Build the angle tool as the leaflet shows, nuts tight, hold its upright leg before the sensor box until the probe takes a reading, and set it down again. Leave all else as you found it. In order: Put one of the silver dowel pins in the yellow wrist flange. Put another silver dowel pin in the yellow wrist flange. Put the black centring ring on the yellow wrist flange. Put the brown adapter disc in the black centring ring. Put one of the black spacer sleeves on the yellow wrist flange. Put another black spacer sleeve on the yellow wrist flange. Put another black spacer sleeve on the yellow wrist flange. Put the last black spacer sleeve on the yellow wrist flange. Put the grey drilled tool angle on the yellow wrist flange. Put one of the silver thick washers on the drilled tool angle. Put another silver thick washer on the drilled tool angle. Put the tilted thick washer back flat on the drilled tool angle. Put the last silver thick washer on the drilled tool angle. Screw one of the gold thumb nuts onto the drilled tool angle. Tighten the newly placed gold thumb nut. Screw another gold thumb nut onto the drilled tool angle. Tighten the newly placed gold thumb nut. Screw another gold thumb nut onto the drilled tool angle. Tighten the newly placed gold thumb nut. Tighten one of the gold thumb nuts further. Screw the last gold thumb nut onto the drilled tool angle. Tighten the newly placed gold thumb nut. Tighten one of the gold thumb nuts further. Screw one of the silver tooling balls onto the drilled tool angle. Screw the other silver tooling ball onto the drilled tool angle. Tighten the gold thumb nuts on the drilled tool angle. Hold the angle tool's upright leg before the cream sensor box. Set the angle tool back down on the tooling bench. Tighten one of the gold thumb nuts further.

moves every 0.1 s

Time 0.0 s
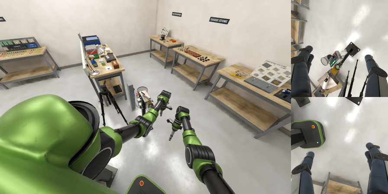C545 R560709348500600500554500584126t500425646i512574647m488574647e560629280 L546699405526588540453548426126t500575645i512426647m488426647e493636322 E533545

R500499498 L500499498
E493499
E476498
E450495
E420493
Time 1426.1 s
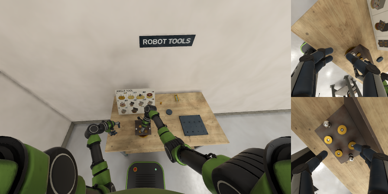C551 R496726335490599494546510588074t500461645i512543646m488560647e541652276 L438705324526596514558473577032t500525645i512476647m488476647e453657225 E500552

L502499499
hold
hold
R505496501497505505500t500502500i500496500m500497499 L505500500502504497500t500504500i500496500m500496500
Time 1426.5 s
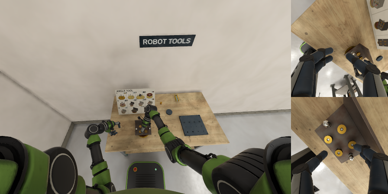C551 R496726335490599494547510588074t500461645i512543646m488560647e541652276 L438705324527595514558472577032t500525645i512476647m488476647e453657226 E500552

R510493503494511509500i500495500m500489499 L510500500505508494500t500512500i500488500m500488500
R514490504491515512500i500495500m500489500 L515500501507511491500
R515488504490517513500i500496500m500487500 L517499500507512490500
R515488504490517514500m500487500 L518499501507513490500
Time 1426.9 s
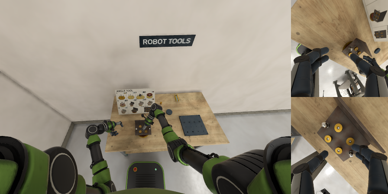C551 R500723336477596487558524578062t500463645i512537646m488546646e545652276 L442705324537591517563462567054t500536645i512465647m488465647e453657227 E500552

R514488503490518514500m500488500 L518499501508513490500
R514488503490518514500t500507499i500495499m500497500 L517500501508513490500
R514488503490518514500t500500501i500499500m500498500 L517500501508513490500
R514488504490517514500t500499500m500497500 L517500501507513490500
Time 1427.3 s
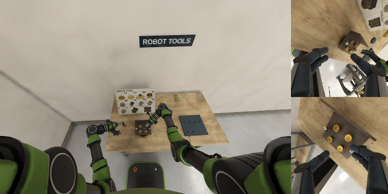C551 R503720337461591483566540564054t500466645i512534646m488539646e549653275 L448705325547586518567452556055t500537645i512464647m488464647e451657229 E500552

R513488505490517514500 L518499501507513490500
R512488506490517514500t500499500 L518499500507513490500
R511488507490518514500 L517499500508513490500
R510488508490518513500 L517499500508513490500
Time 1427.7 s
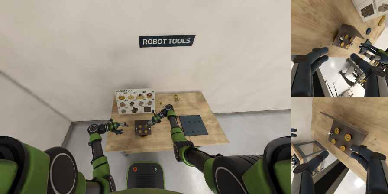C551 R507716340443580483569558543056t500463645i512535646m488536646e553653275 L454705325560578517568439540056t500537645i512464647m488464647e449658233 E500552

R509489509490518513500 L517500500508513490500
R508489509490517513500 L517500500507513490500
R508489510490517514500 L517500501507513490500
R508488509490517514500 L517500501507513490500
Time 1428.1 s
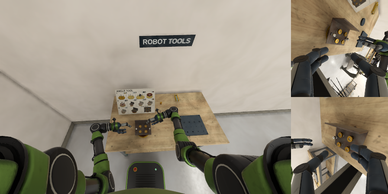C551 R509712343429569486566572523056t500463645i512535646m488536646e556653275 L460705326570570514566429525056t500537645i512464647m488464647e446658237 E500552

R508486510491517514500 L518501502508513490500
R509486510492515512500 L520502501508513490500
R509486511494512509500 L521502501507513490500
R508488509496508506500 L522502500506511492500
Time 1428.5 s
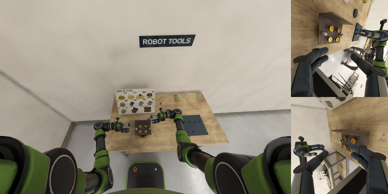C551 R512708347420559493559581506056t500463645i512535646m488536646e557654273 L466705327579561508560421510056t500537645i512464647m488464647e444659243 E500552

R506491506 L521502500504508494500
R504494503 L519502499
L514501499501502498500
hold
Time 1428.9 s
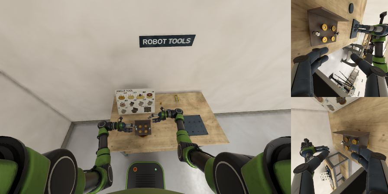C551 R513706348418557494557582504056t500463645i512535646m488536646e558654273 L472706326582558506557418505056t500537645i512464647m488464647e443659245 E500552

R500499499 L504500499
hold
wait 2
L500500499
R500503499e500503501 L500503499e500504501
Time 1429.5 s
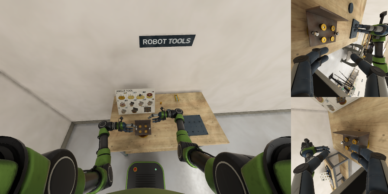C551 R513706348418557494557582504056t500463645i512535646m488536646e558654273 L473706327582557505557418504056t500537645i512464647m488464647e443659245 E500552

R500509499e500510501 L500510498e500510501
R500518499e500518501 L500519498e500519501
R500527499e500524503 L500527499e499525502
R500533499e501527504 L500533499e499528503
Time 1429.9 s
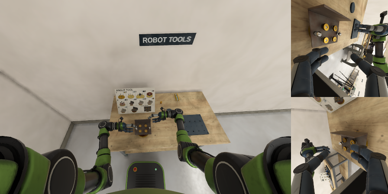C551 R513706348418557494557582504056t500463645i512535646m488536646e558654274 L473707326582557505557418504056t500537645i512464647m488464647e443659246 E500552

R500534499e501528504 L500533500e499529503
R500532499e500528502 L500531499e499529502
R500529499e500528501 L500529499e500529501
R500527499e500529500 L500527498e500529500
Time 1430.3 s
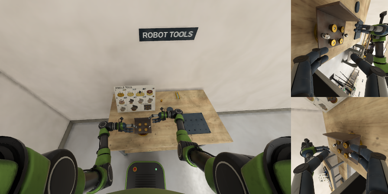C551 R513708348418557494557582504056t500463645i512535646m488536646e558653274 L473708327582557505557418504056t500537645i512464647m488464647e443659246 E500552

R500527499e500529500 L500528498e500529500
R500528499e500529501 L500529499e500529501
R500528499e500529501 L500529499e500529501
R500527499e500529500 L500528500e500529501
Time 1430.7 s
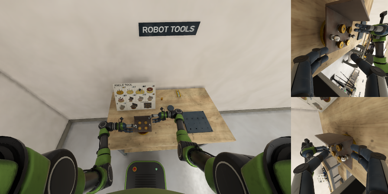C551 R513707348418557494557582504056t500463645i512535646m488536646e558653274 L472708327582557506557418504056t500537645i512464647m488464647e443659246 E500552

R500523499e500530498 L500523499e500529499
R500517499e500524497 L500516499e501524498
hold
hold
